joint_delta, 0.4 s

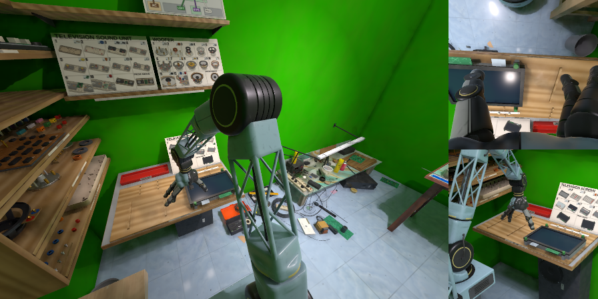R joints 3 23 17 114 -9 45 -71, 630 111 173, 0 0 -100, 0 100 0, 152, tips 0 -93 176, 30 125 157, 0 90 178, -30 125 157. Torso joints 505. Base. Camera 24 167 838, 77 -34 -54, -40 -91 0

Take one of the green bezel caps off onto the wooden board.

Rt500500500i500500500m500500500r500500500 B534500500
